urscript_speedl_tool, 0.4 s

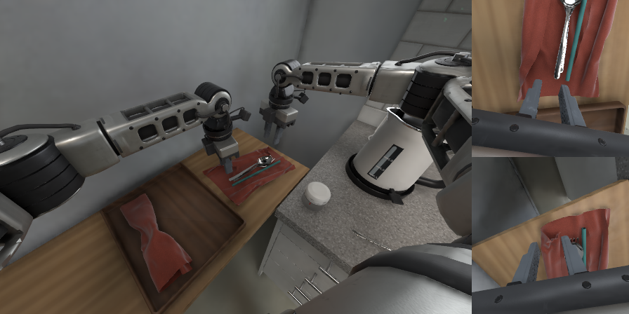R 122 378 473, -5 100 -4, 58 0 -82, 34. L -29 380 346, 9 100 4, 45 -1 -89, 27. Base. Head -22 45. Camera 444, 0 71 71, 100 0 0

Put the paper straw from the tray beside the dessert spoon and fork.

speedl(in_tool([-0.053, 0.010, 0.016, 0.00, 0.03, 0.05]), a=5) # right
rq_move(175) # right
speedl(in_tool([-0.059, -0.068, 0.005, -0.01, 0.05, 0.10]), a=5) # left
rq_move(182) # left
set_base([0.000, 0.000, 0.000])
set_head([0.00, 0.00])
